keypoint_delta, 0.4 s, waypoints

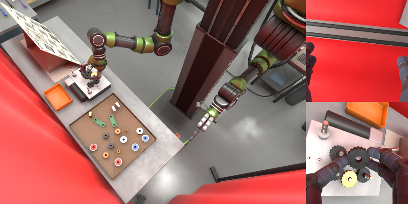R -293 891 576, -59 79 -17, -76 -47 44, 28, tips 0 -22 145, 12 24 146, -12 23 147. L 240 786 235, -66 -7 -75, -5 100 -5, 126, tips 0 75 145, 12 -74 147, -12 -74 147. Base. Camera 1857, 6 90 43, 100 -7 0

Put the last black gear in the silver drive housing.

R498508512460481529492479463t500508497i500494498m500492497 L499499500501502500499502498i500500500m500500500 B500500500
